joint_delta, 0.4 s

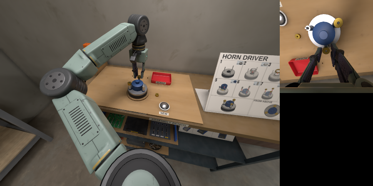R joints -51 106 69 93 71 109 151, 714 14 120, 0 0 -100, 33 94 0, 27. Torso joints 555. Base. Camera 238 1 437, 71 1 -70, 2 -100 0

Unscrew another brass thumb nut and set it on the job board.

R502501501500502503510484 B500500500
